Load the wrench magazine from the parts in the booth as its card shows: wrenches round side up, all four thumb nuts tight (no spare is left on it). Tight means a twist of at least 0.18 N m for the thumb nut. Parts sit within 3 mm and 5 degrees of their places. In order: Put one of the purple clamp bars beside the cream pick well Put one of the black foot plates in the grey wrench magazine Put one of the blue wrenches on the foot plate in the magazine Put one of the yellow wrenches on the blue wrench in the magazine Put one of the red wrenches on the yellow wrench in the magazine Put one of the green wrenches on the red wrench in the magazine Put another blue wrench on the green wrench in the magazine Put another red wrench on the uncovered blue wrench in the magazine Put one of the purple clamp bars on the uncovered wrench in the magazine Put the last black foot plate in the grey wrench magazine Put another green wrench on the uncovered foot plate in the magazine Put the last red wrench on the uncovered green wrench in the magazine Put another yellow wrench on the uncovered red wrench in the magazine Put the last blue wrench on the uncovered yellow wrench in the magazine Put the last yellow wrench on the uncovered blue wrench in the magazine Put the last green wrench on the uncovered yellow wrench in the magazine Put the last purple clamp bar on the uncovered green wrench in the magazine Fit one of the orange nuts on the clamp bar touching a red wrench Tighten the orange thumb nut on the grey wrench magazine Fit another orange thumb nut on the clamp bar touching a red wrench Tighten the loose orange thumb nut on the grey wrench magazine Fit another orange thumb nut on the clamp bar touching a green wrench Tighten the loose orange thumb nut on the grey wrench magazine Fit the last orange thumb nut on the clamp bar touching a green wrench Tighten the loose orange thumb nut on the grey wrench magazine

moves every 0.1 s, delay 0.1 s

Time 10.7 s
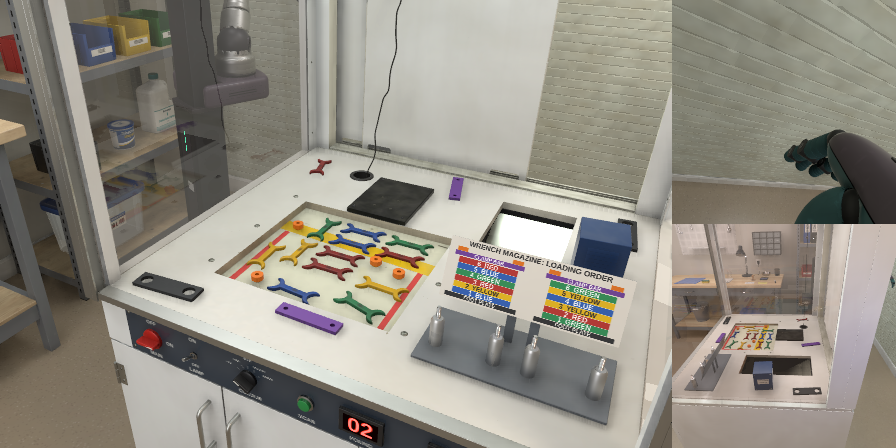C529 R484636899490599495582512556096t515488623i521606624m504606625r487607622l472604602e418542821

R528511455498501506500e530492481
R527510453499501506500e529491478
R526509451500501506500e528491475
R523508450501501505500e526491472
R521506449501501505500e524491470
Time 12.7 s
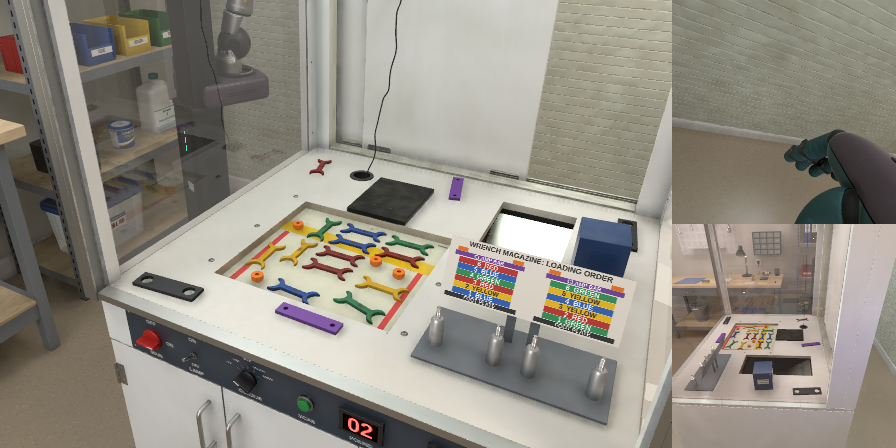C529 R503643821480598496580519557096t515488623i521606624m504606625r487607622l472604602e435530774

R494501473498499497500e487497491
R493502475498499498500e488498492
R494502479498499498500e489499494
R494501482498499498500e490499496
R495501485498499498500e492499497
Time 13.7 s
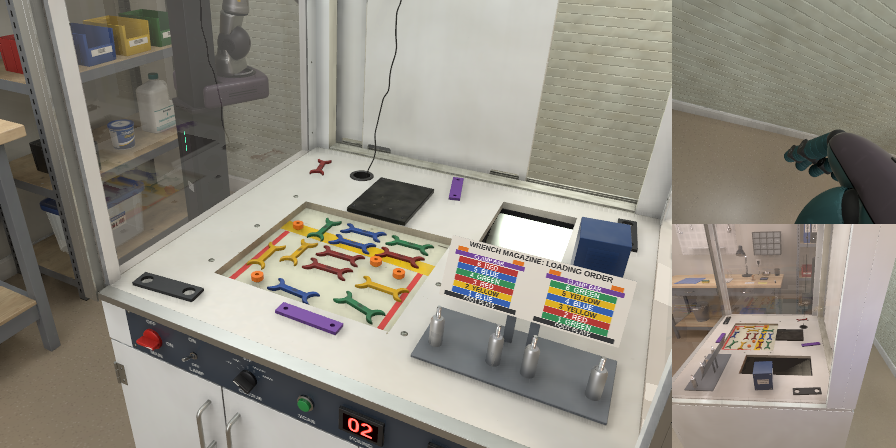C529 R499644806486598490580517558096t515488623i521606624m504606625r487607622l472604602e427528769

hold
hold
hold
B501500499
B505501495
B512503489
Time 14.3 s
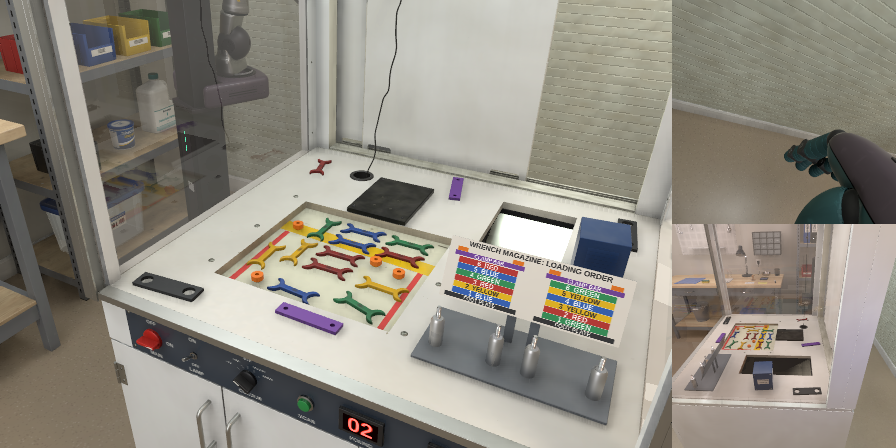C529 R499644806486598490580517558096t515488623i521606624m504606625r487607622l472604602e427528769

B519504481
B526505474
B533506467
B540507461
B546508454
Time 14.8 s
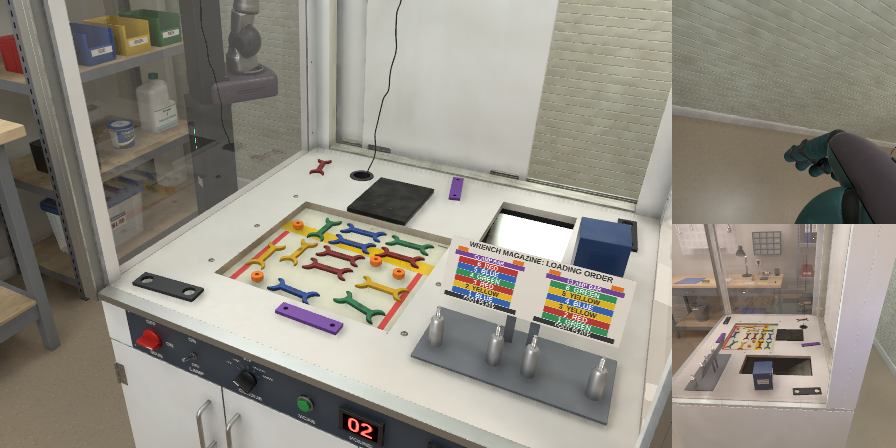C529 R514644806485598492586517549096t515488623i521606624m504606625r487607622l472604602e439528778

B551508449
B556509444
B560509440
B563510436
B566510434
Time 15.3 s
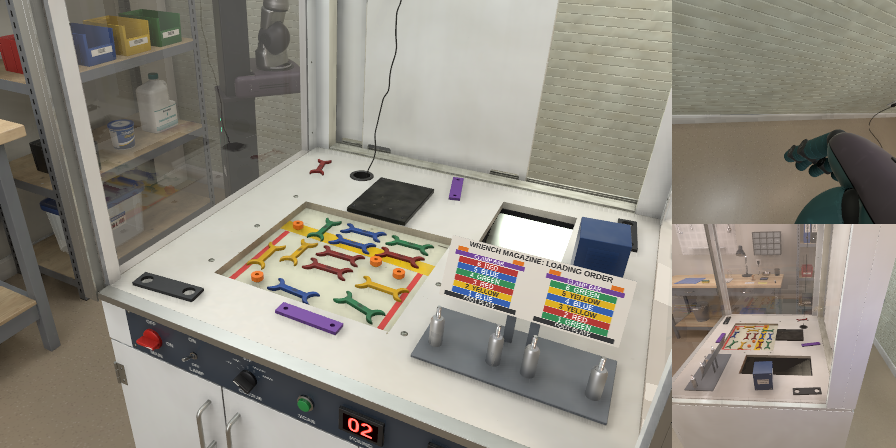C529 R541644803483598495593517531096t515488623i521606624m504606625r487607622l472604602e458528788

B569510432
B571510430
B571510429
B570510429
B569510431
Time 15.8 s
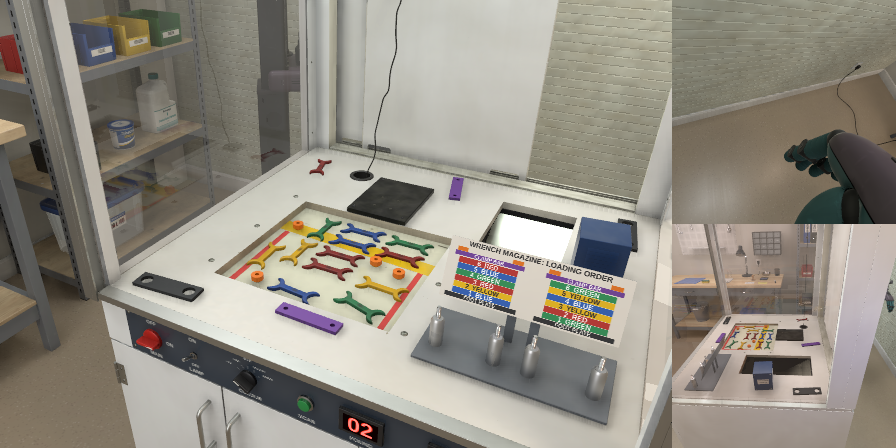C529 R576644791482598499598518506096t515488623i521606624m504606625r487607622l472604602e492528798

B568510432
B566510435
B562510438
B558509442
B553508446
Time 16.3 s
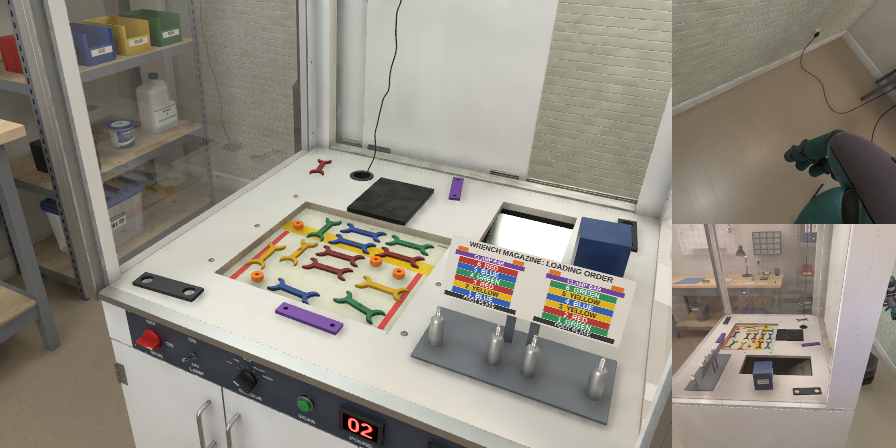C529 R607644769483598504596518479096t515488623i521606624m504606625r487607622l472604602e531528798

B548508451
B543508457
B537507463
B530505470
B523504477
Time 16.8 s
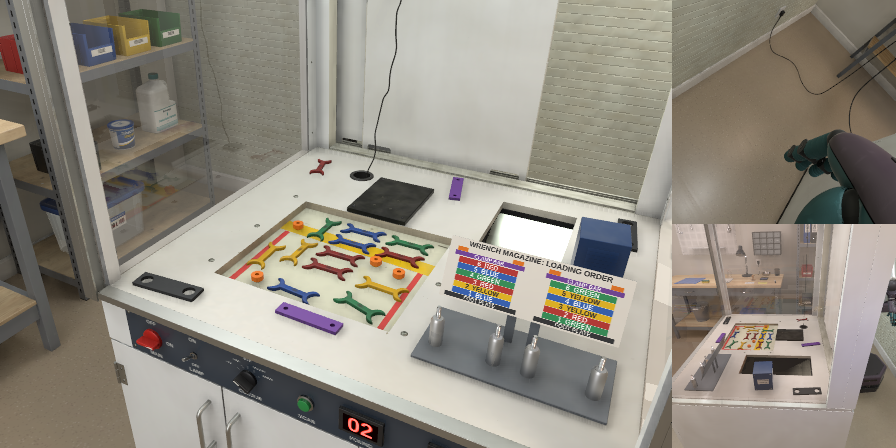C529 R621644753484598507592518465096t515488623i521606624m504606625r487607622l472604602e549528794

B516503484
B509502491
B504501497
B506501497
B514502494
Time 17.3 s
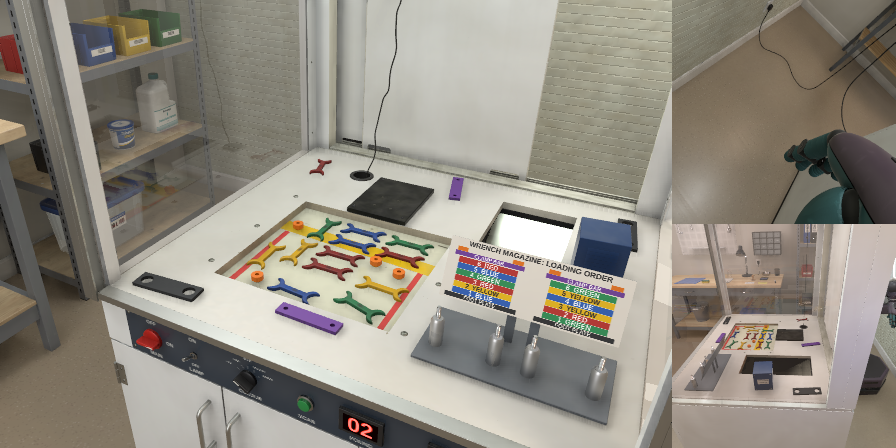C529 R625644748484598507590517461096t515488623i521606624m504606625r487607622l472604602e556528792

B524504490
B533505487
B541506483
B547507481
B552508478
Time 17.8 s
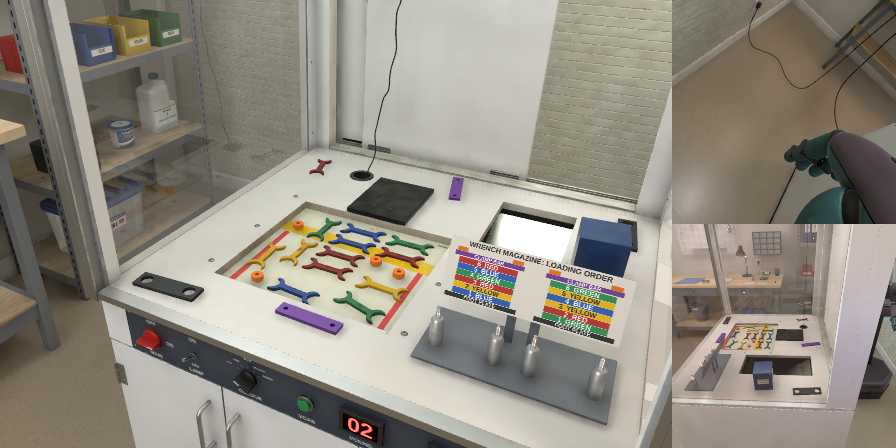C529 R638644740485598508589517457096t515488623i521606624m504606625r487607622l472604602e569528787

B557508476
B562509474
B566509473
B568509472
B569509471
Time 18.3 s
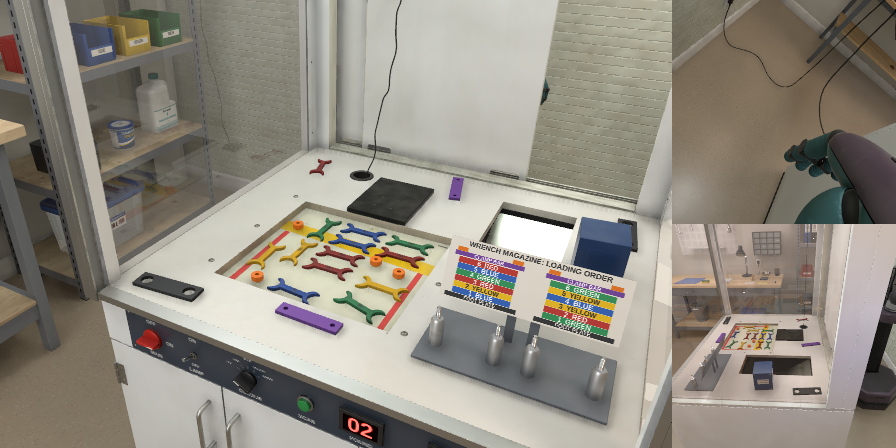C529 R666644719485598510583517448096t515488623i521606624m504606625r487607622l472604602e604528772

B569510471
B568510471
B566509472
B563508474
B558508476
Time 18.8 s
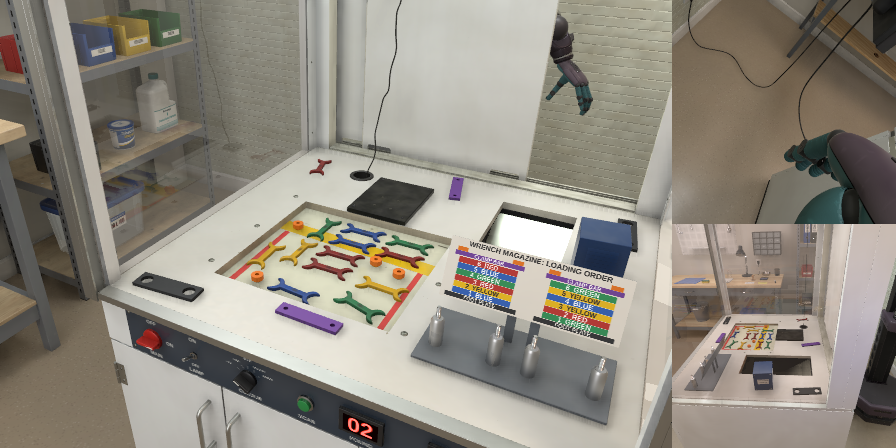C529 R691644695486598511577518439096t515488623i521606624m504606625r487607622l472604602e636528755

B553508478
B548507480
B542506482
B534505485
B526504489
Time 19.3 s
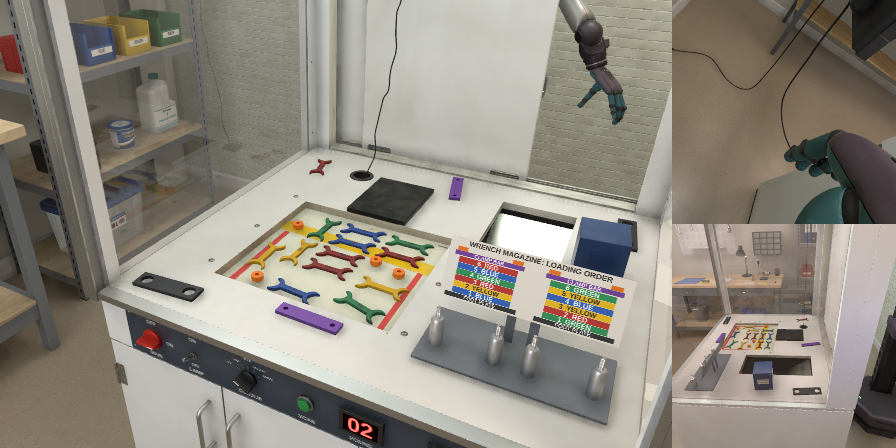C529 R706644679487598512573518434096t515488623i521606624m504606625r487607622l472604602e653528743

B518503493
B509502496
hold
hold
hold
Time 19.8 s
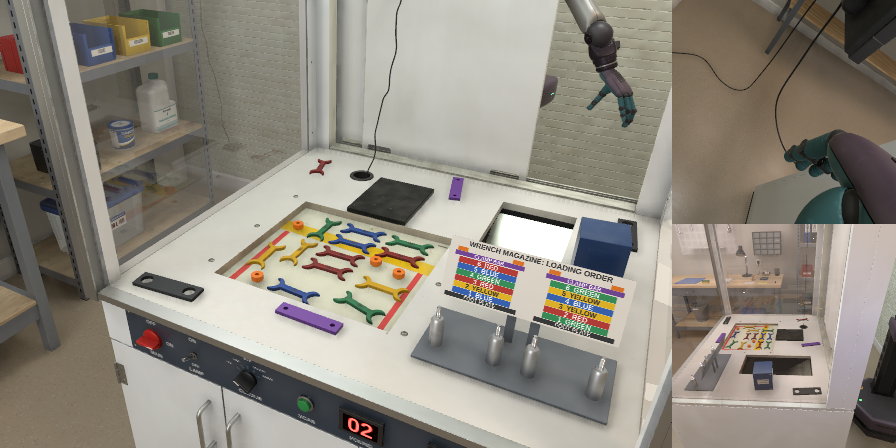C529 R709644674487598512572518433096t515488623i521606624m504606625r487607622l472604602e660528739

hold
hold
hold
hold
B501501498
B504503492
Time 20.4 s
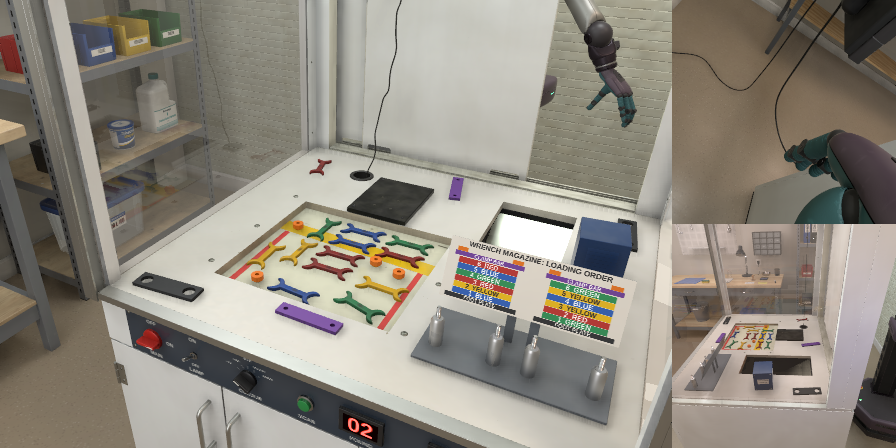C529 R709644674488598512572518433096t515488623i521606624m504606625r487607622l472604602e659528738

B508506482
B512510473
B517513464
B521516456
B524518448
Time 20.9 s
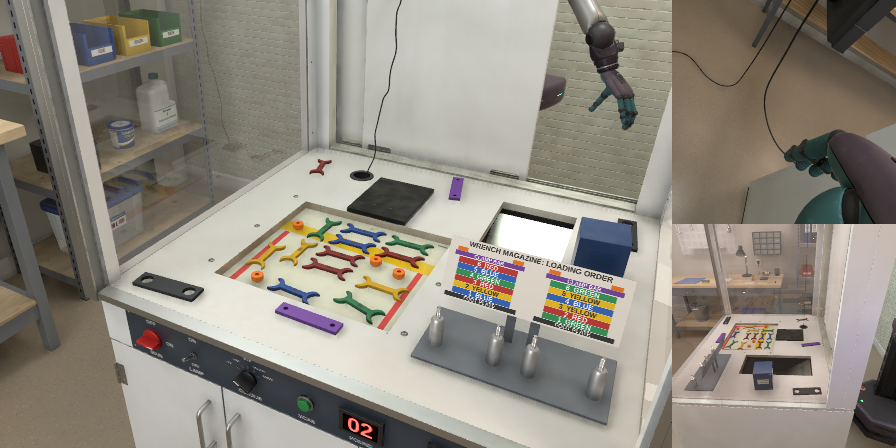C529 R709644668489598513565517426096t515488623i521606624m504606625r487607622l472604602e664528737

B527520441
B531522435
B533524430
B535525426
B537526423
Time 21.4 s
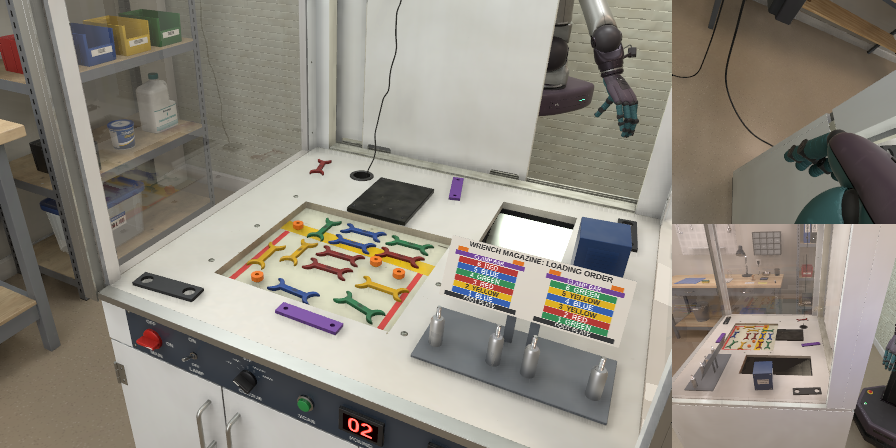C529 R704644651493598516543517411096t515488623i521606624m504606625r487607622l472604602e680528729

B538527421
B539527419
B539527419
B538527421
B536526423
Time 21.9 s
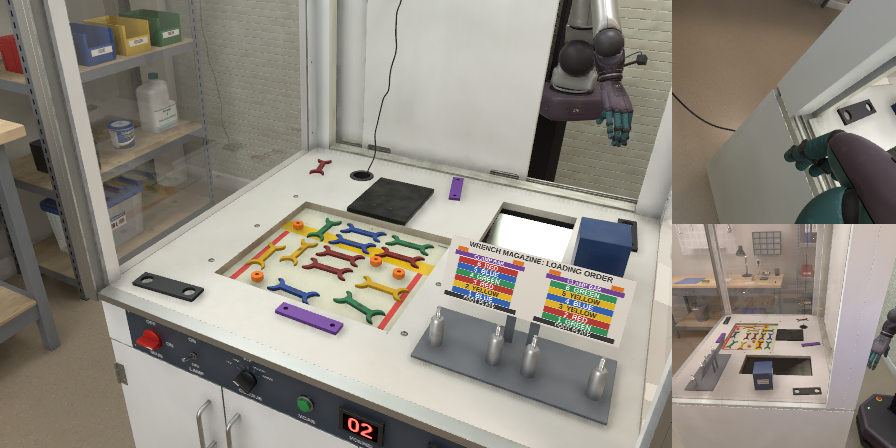C529 R695644636497598517517518403096t515488623i521606624m504606625r487607622l472604602e692528718

B535525426
B533523431
B530522436
B527520442
B524518449
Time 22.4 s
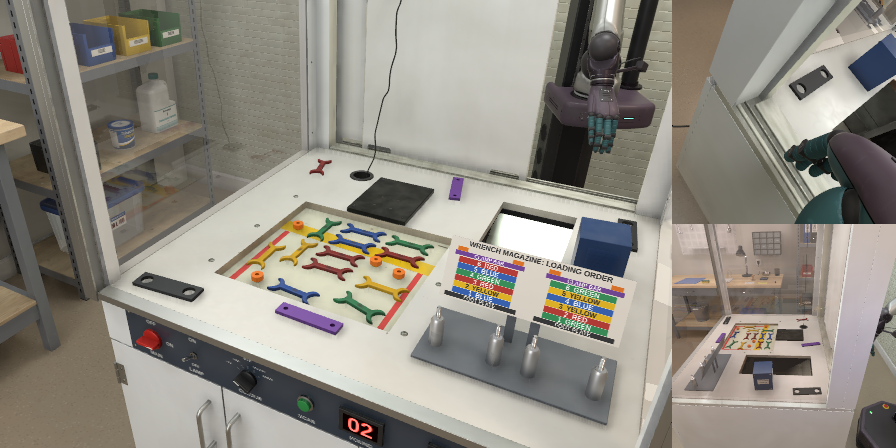C529 R682644624502598517491518402096t515488623i521606624m504606625r487607622l472604602e701528704

B520515457
B516512465
B512509474
B508506483
B503503492
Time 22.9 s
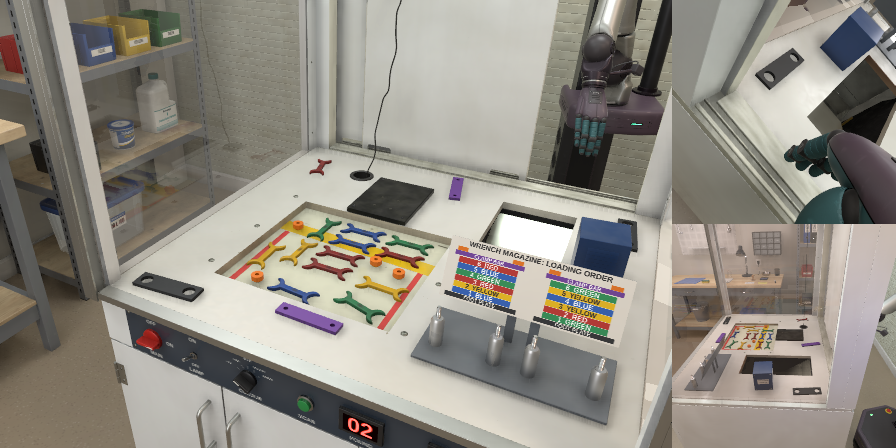C529 R674644619504598517477518404096t515488623i521606624m504606625r487607622l472604602e705528695

B506504492
B516511482
B529520468
B539526456
B546529449
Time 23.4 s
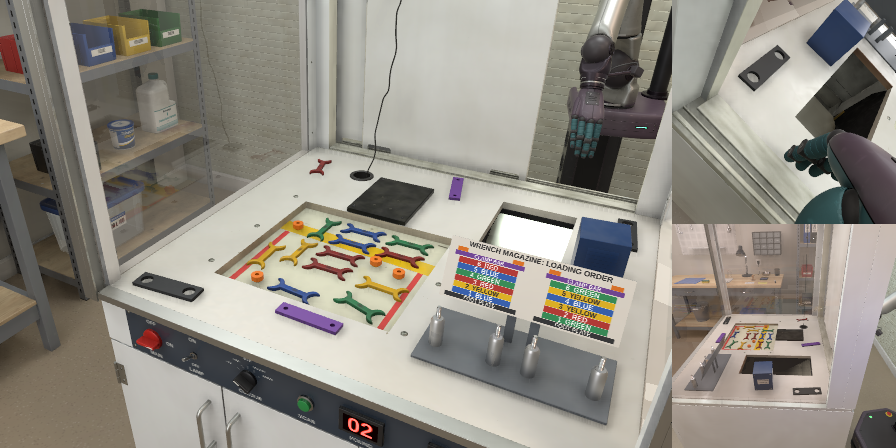C529 R671644613506599516470517406096t515488623i521606624m504606625r487607622l472604602e707528688

B547530447
B543528450
B535523459
B524516471
B511507486
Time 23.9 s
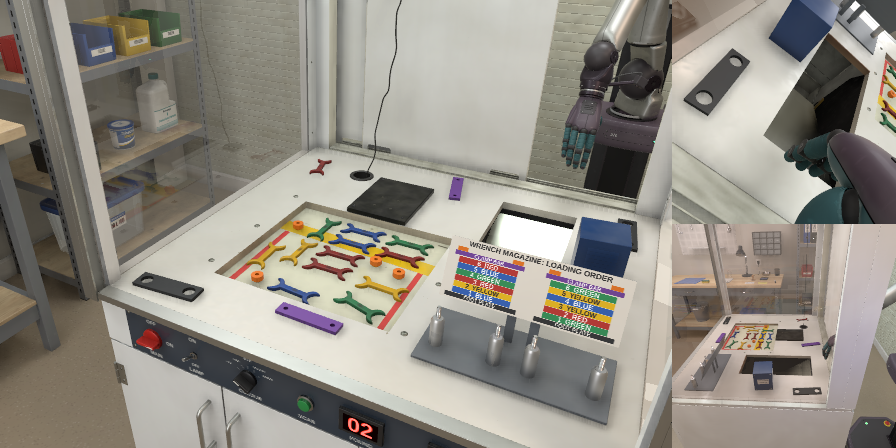C529 R661644596509598516453518413096t515488623i521606624m504606625r487607622l472604602e710528661

hold
hold
hold
hold
hold
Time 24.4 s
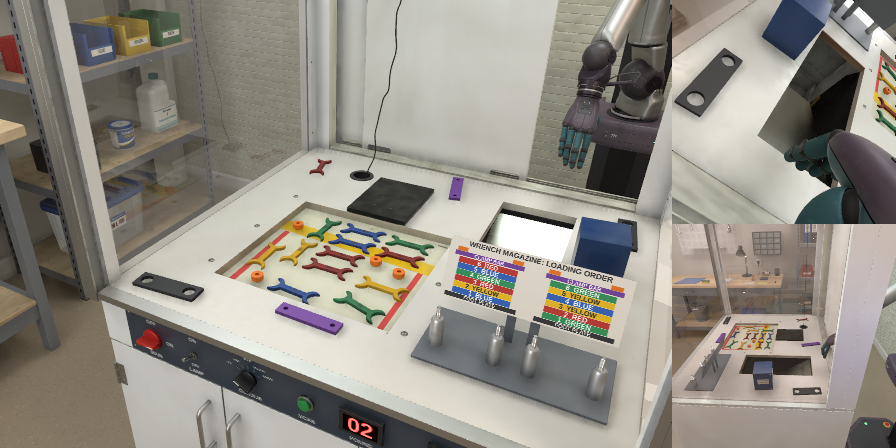C529 R660644597509598515453517414096t515488623i521606624m504606625r487607622l472604602e710528661

hold
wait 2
Ri498500500m500487500r500495501
Ri496500500m500461491r500472499l501485506
Ri495500500m501444468r501440477l505454502
Rm502455454r502442452l507437477
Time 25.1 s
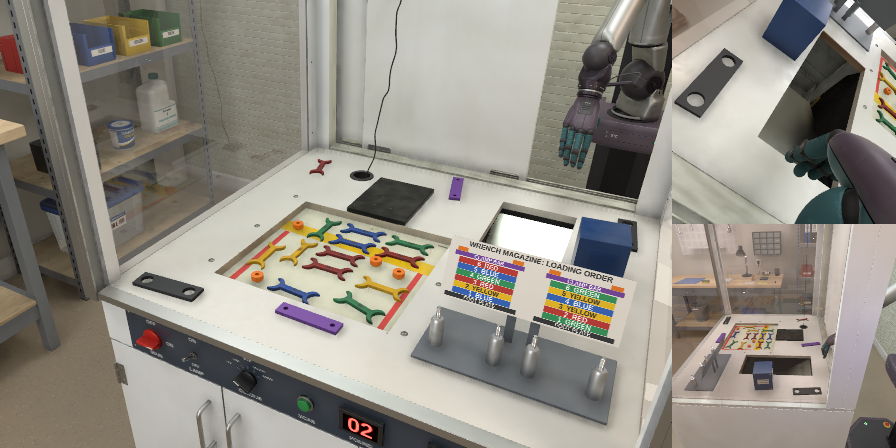C529 R660644596509598515453518414094t515488623i519606624m504589624r487597623l472601604e710528661

Ri498500500m502478461r505468448l506454454
Rr502494469l504483460
Rr500500490l501499482
Rm500500498r500500498l500501494
R497500499500501500500t500509501i500491501r500500498l501501496
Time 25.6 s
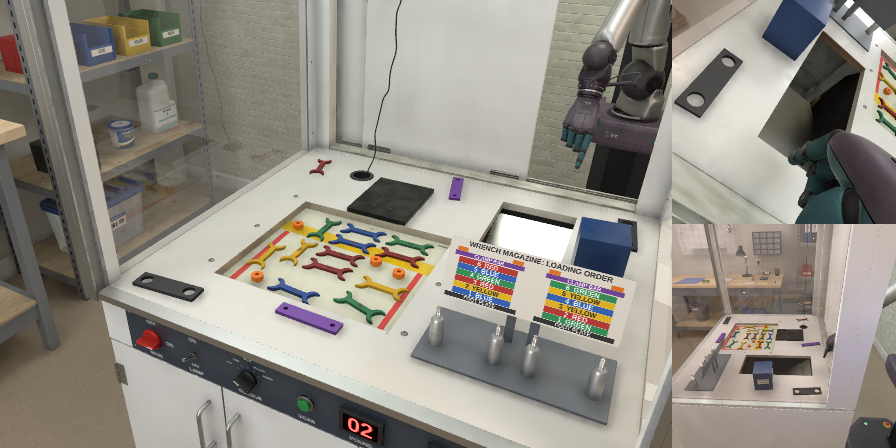C529 R660644596509598515453518414072t515488623i515605624m506543575r490540568l478538564e710528661

R490502493500505501500t500512501i500489501
R480505487500510502500t500513501i500487500
R470507483500515503500t500510497i500487490
R461509481500519504500t500511490i500486484
R455510482500521505500t501513483i501489485
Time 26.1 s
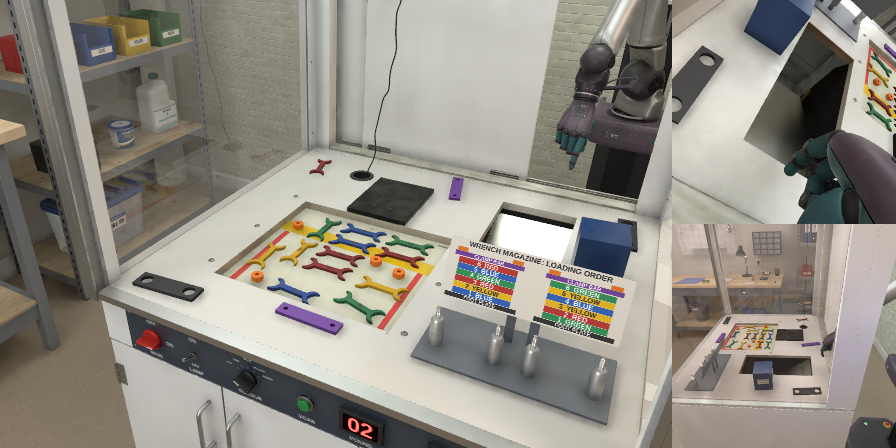C529 R654646593509599515444517419048t515503624i515588623m506544574r490540566l479539560e705529657

R451511484500522506500i501492492
R450511488501523506500t500506492i500496498
R449511492501523506500t500504497i500497499
R447510497502523506500i500499499
R446510501502522506500t500503499i501496499m500500499l500500499
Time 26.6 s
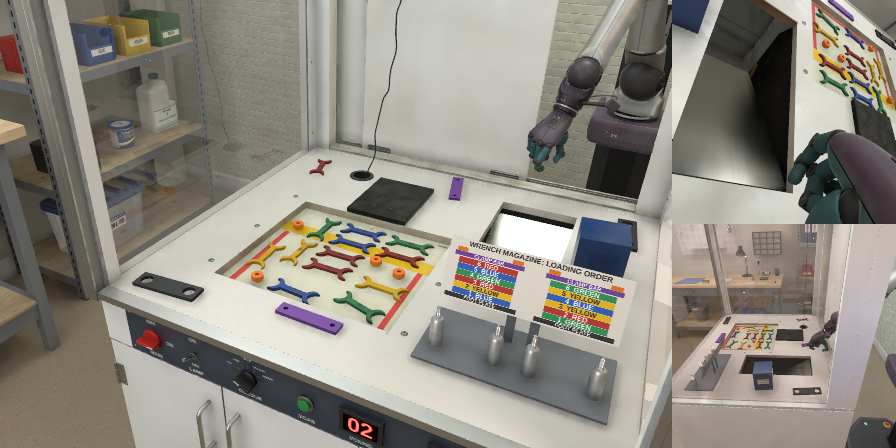C529 R634651586507599513420513441027t516517607i516575608m506544574r490540566l479539560e698534640

R445511505503522506500t499500500i500499500m500500499l500499500
R446512508503522506500t500501500i500501500m500500501
R448512511504523506500m500500501
R450513514504523506500
R453513517505522506500l500501500
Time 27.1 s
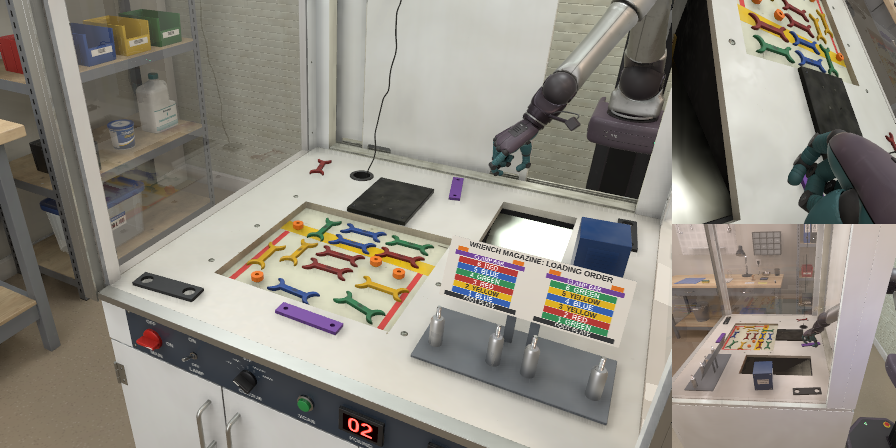C529 R610656588504599516404508472024t516520606i517574607m506544575r490540566l479538560e692543622

R456514520505522506500
R460515522506522505500
R464517524506521505500
R469519524506520505500
R476519522506518504500
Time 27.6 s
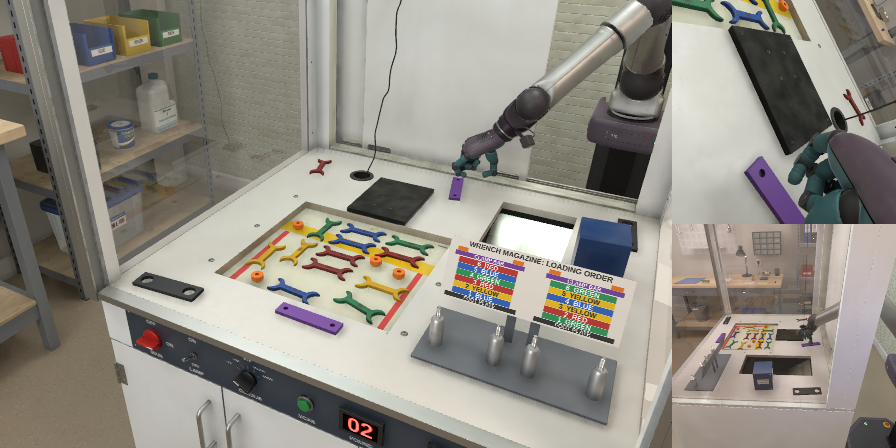C529 R591662596503597523400502505024t516520606i517574607m506544575r490540566l479539560e685558608

R485516518505515503500
R492512513504511502500
hold
R499502504
hold
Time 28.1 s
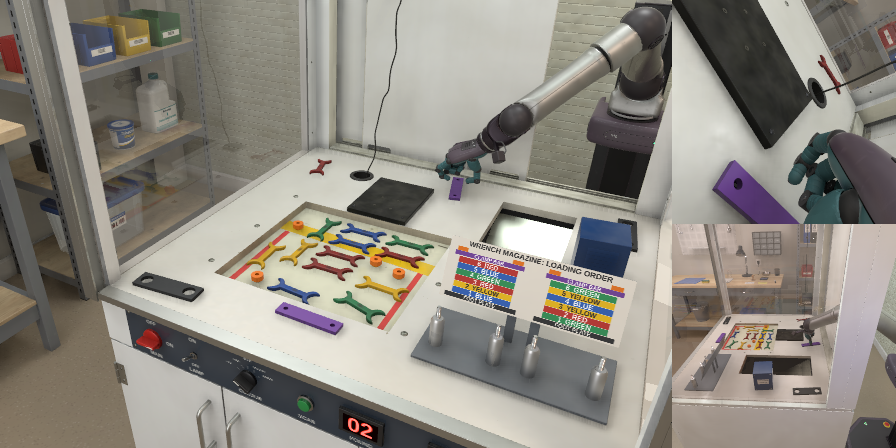C529 R585669604505596529403497526024t516520606i517574607m506544575r490540566l479539560e681569601

hold
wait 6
R501504502500501500500
R501509502
R500515502
R500518502
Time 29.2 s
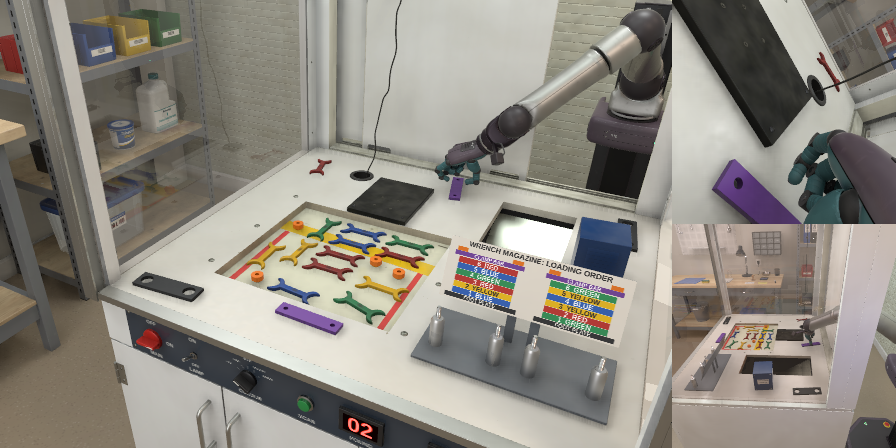C529 R585670604505596529404497527024t516520606i517574607m506544575r490540566l479539560e680570600

R500517501
R500514501
hold
R501503501
R501502501
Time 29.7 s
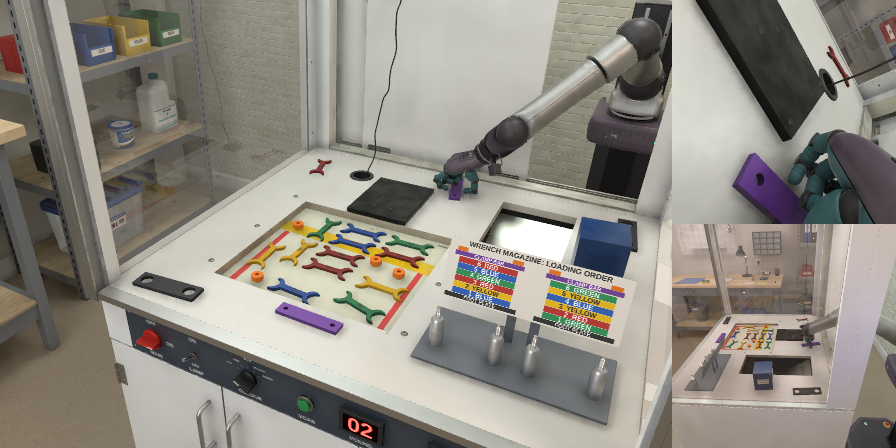C529 R584677604505596529404497527024t516520606i517574607m506544575r490540566l479539560e679574599

hold
hold
Rt501504500i500495500
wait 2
Rt501503501i500496501
Ri501496501
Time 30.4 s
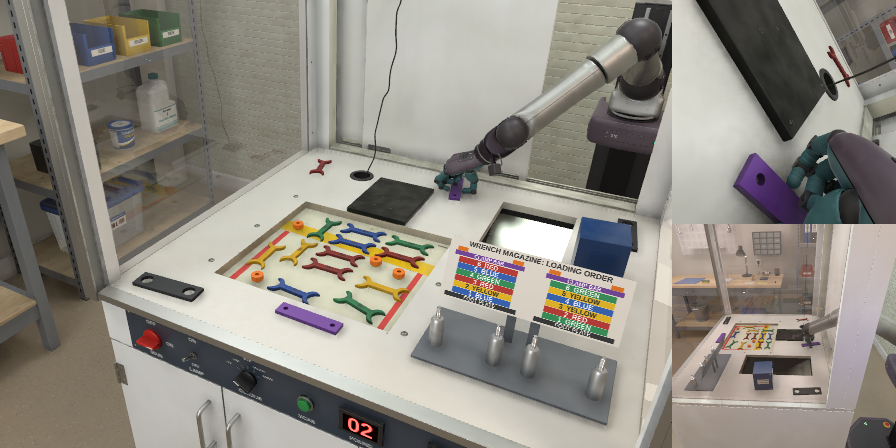C529 R584677604505596529404497527018t516523606i517569607m506544575r490540566l479539560e679574599

Rt501503501i501496501
R501500502t501503500i500498500
R501498502t500501499i500497499m500500499l500500499
R501493502t501505498i501494497m500500497r500500497l500500497
R501486501t500506498i501492497l501500497
R501479500t500503499i500496499m500500497r500500497
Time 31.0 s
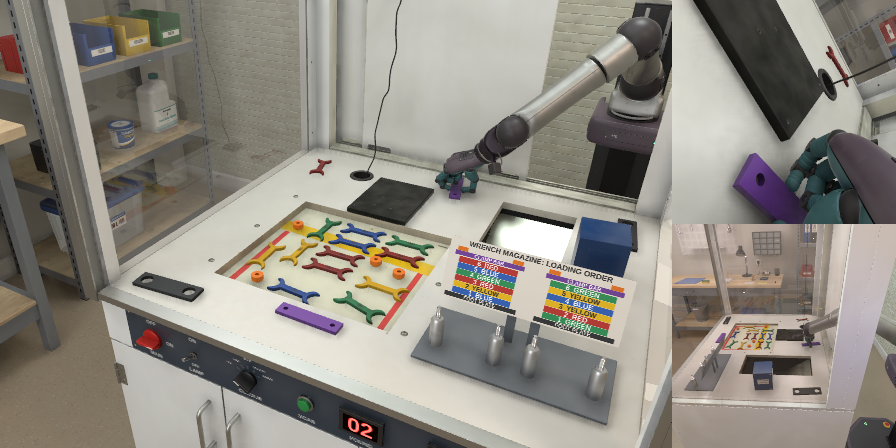C529 R584676605505596529404497527015t517525606i518566607m506544573r490540564l479539558e679574599

R501476500t500502499i501497499m500500497r500500497l501501498e503485508
R500481500m500500497l500500498e502488507
Rm500500497r500500497l500500498e500494504
Rm500500497r500500497l500500498
hold
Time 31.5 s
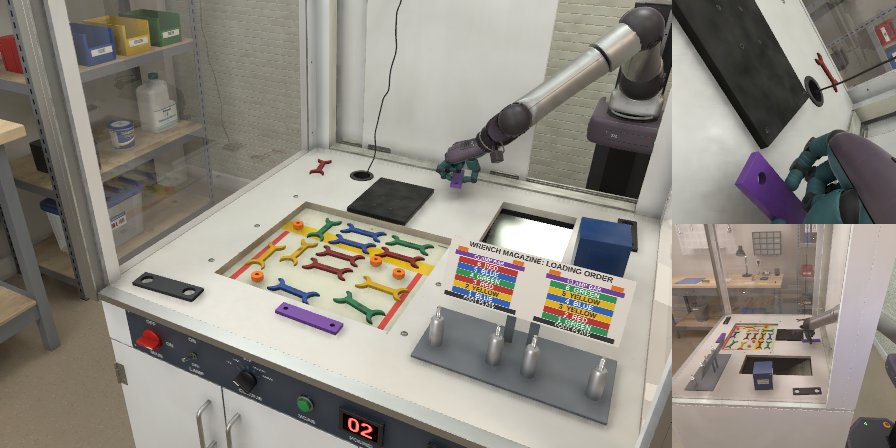C529 R584668604505596529404497527015t517526606i518567608m506544568r490540560l479540555e680568601

Rm500500497r500501498l500501498
hold
R501499496500502500500
R500498488500506500500m500501499r499501499l500501499
R498498474501510500500
R494497458501512500500
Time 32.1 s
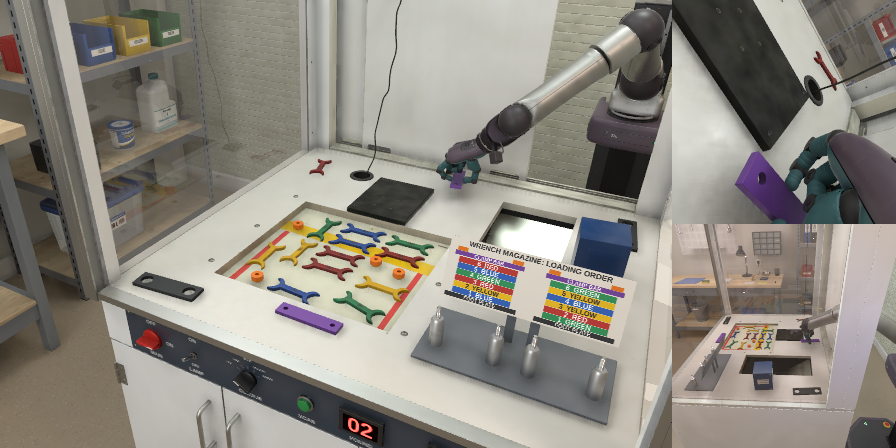C529 R584668601506596529405497532015t517526606i518567608m506545564r490542557l478542552e680571600

R490497445501508500500
R486498439501500499500i500496498m500500499r500501499
R484499441502492499500t499503499i500495498
R483500445501484499500t500504498i501494497
R483499453501480500500t500503498i501495498l500500499
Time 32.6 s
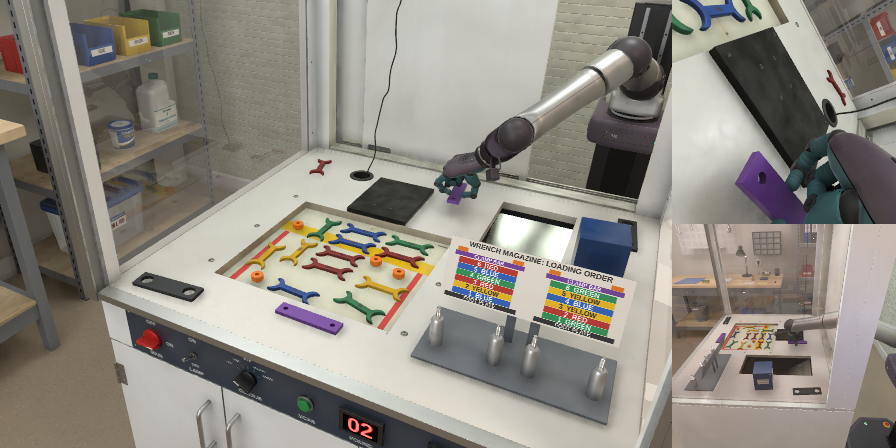C529 R579668578508595531406497533015t517526607i517567607m506545563r490542556l478542552e675584596

R485499461501478500500t500502499i501496499
R487499467501477500500t499503498i500495498
R488500471500477500500t499504498i500494498
R490500474500477500500i501493497
R493500475500477501500t500506498i502492497
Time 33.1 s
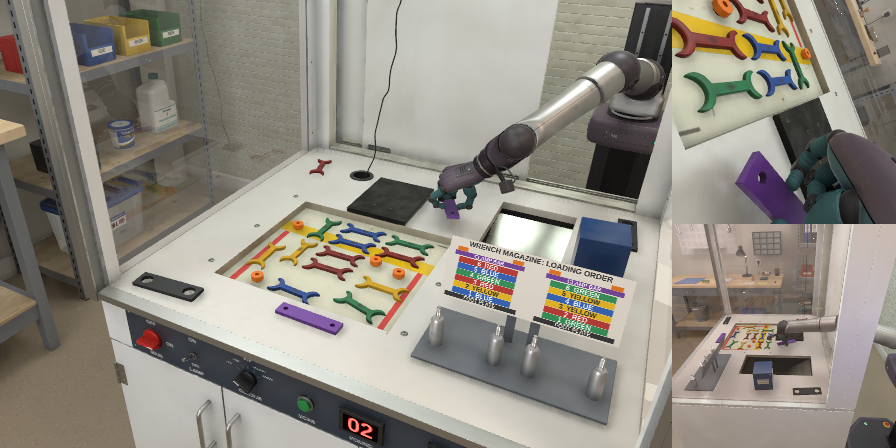C529 R572668562498594534400497501015t517526606i517567608m506545563r490543556l478542551e670592596

R495500477500477501500t500507497i502491496
R497500479500477501500
R498501481500477500500t500506497i501492496
R500501483500477500500t500507497i501491496
R502501484500477500500t500504498i501494498
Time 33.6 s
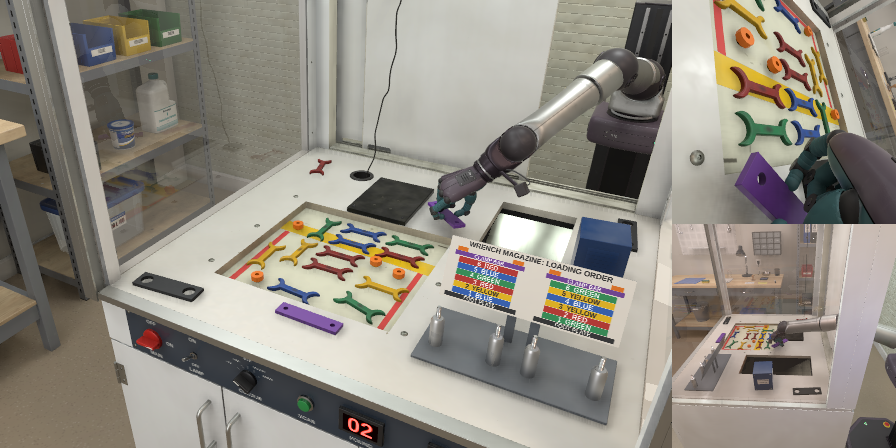C529 R569669551485594531407497463015t517526607i518567608m506545563r490543556l478542551e669590598

R504501485500477501500i501493497
R505502486500477501500t499502498i500496498m500501499
R506503488500477501500
R507503491500478500500t499501499
R508504494500479500500t500501499i501496499m500499501
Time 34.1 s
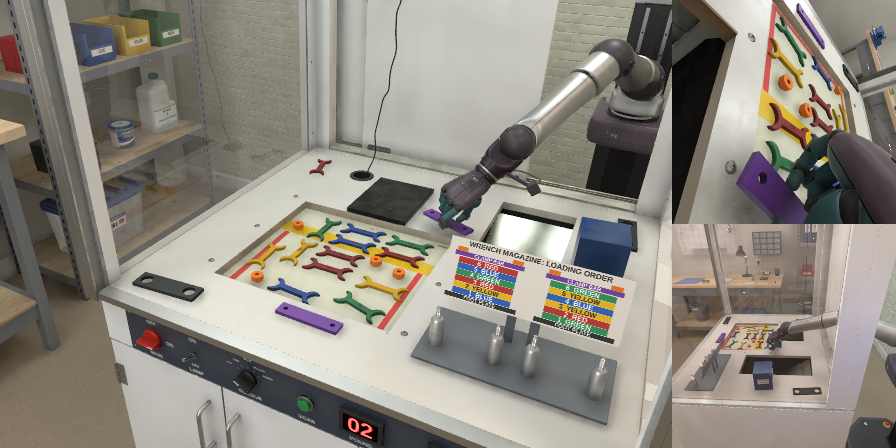C529 R570670545474593525425497434015t517526606i517567607m506546562r490543556l478542551e666585602

R508504497500481500500t500502499i501495499
R507504500500485501500t500503498i501494498
R505506502500489501500t500501499i501496499
R503510502
R501514502l501500501
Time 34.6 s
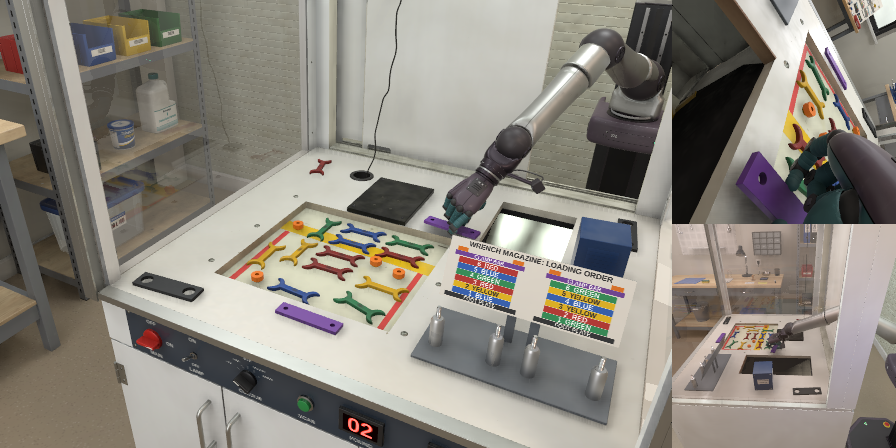C529 R572672544469593520440497420015t517526606i518567608m506544563r490543556l478542551e663582607

R501515501i500496498
R500510500
hold
hold
Rt500502499
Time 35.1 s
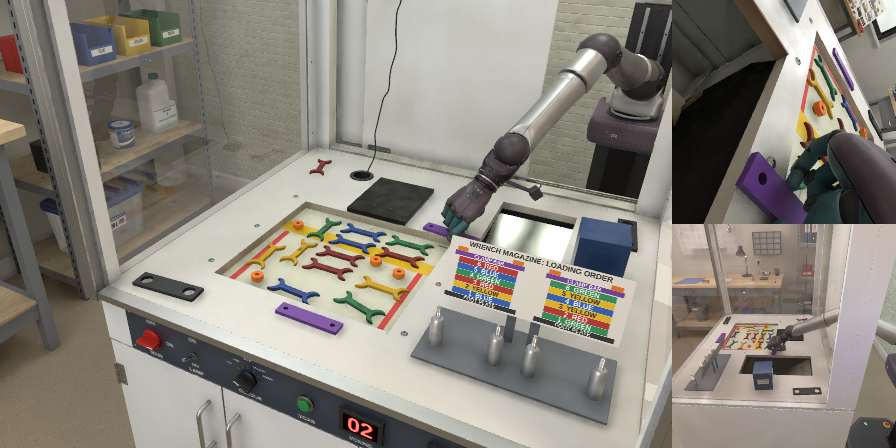C529 R572676544468593519441497419015t517526606i517567607m506544563r490543556l478542551e662584607

Rt500503499i501495498
Rt500504498i501494497
Rt500504499i501495498
Rt500501500i500498500
Rt500499500i500501500
Rt500496500i500503500
Rt500494501i500505500
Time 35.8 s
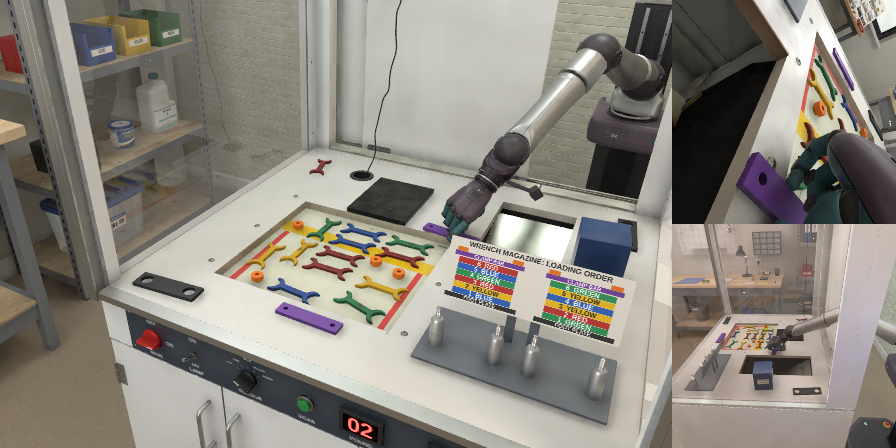C529 R572677544469593519441497419017t516525606i517568607m506544563r490543556l478542551e662584607

R501499501t498487503i498513502m500499505r500499502l500499502
R500496502t498487503i498514502m500499507r500498506l501498505
R500492502t499488503i498510501m500499507r500500505l500499504
R500486502t501492502i500501500m500500506r500500502l500499502
R500475501t501500500i500497500r500500502l500500502
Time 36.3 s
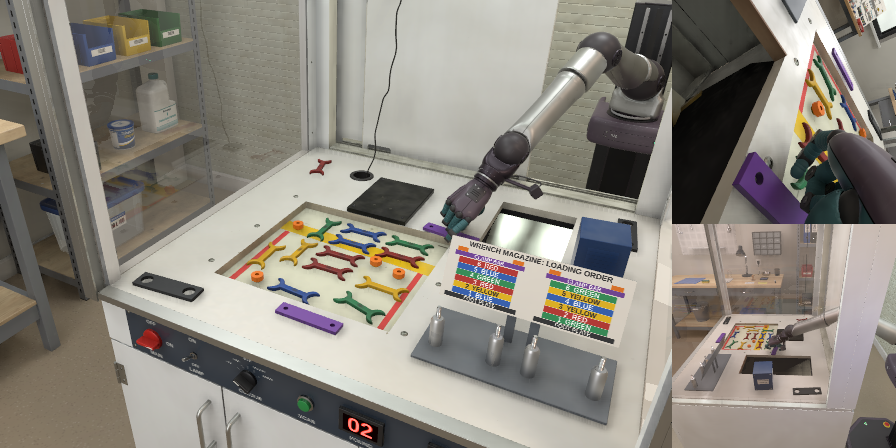C529 R572674544469593519441497419039t514509609i515583609m506543572r490542561l478540556e662583608

R501465501t501505499
R501457502r500500502
R501455502m500500501r500500502l500500502
R500467501r500500502
R500482501
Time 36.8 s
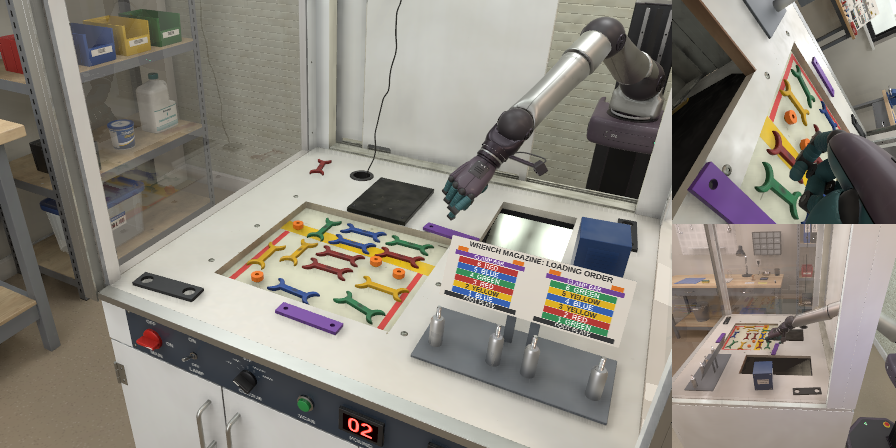C529 R572660544468593519441497419033t515514608i515580609m506543574r490541564l478540558e664576611

Rr500499501
Rr500499501l501499501
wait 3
R504501501501499499500
R508503502502497498500
R514505502504494497500
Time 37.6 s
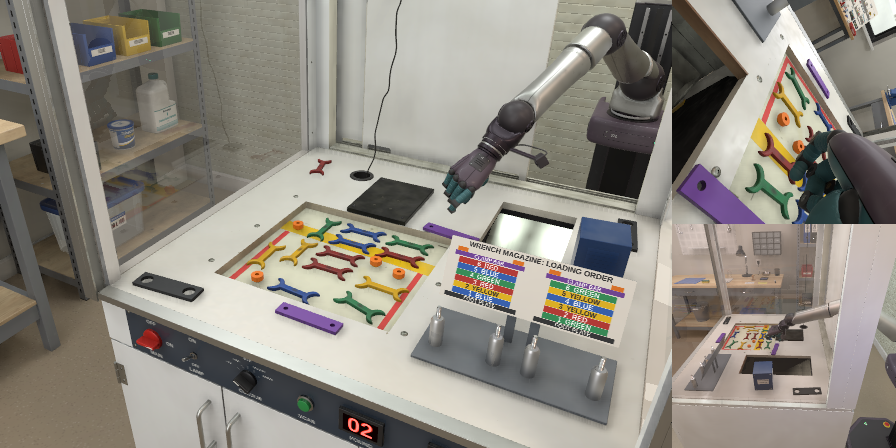C529 R572657544469593519441497419033t515514609i515580609m506543574r490540566l479539560e664574612

R520507503506492496500e502496501
R527508504508489495500e505494500
R534510504510485494500e506492500
R541511505511482493500e506490502
R547512505511478491500e506489502
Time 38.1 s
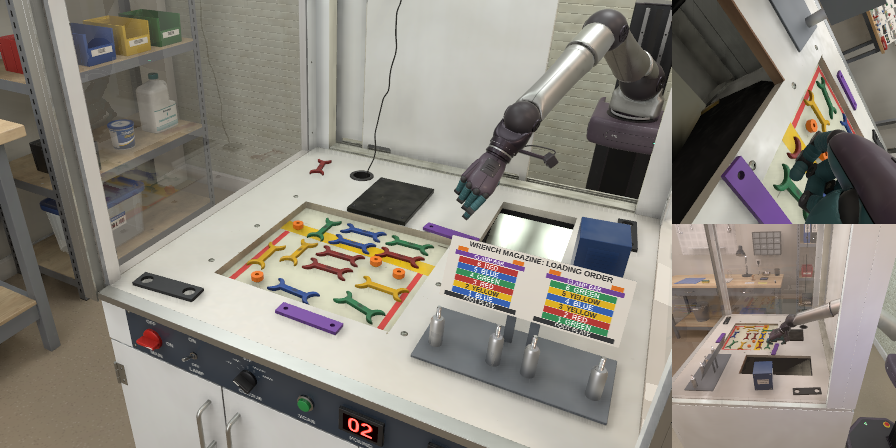C529 R581661545472593524453509412033t515514609i515580609m506543574r490540566l479539560e665571613

R553512505511475490500e507488503
R558511504510472489500e508487503
R562509504508470489500e509486504
R566507504507468488500e509486505
R569504504504465488500e510486505
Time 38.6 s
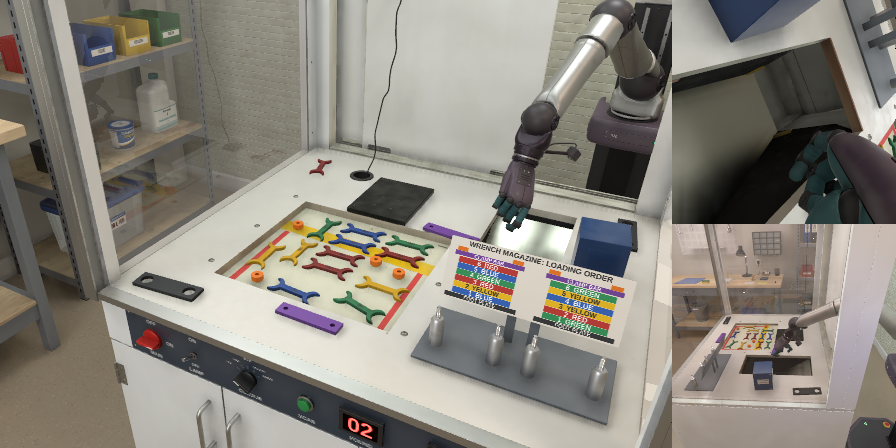C529 R604666547474592529491527404033t515514609i515580609m506543574r490540566l479539560e669565614

R571502504502464488500e510486506
R572499503499464488500e510486506
R571497503496464489500e510486506
R569495502494465489500e510487505
R566493503491467490500e510488505
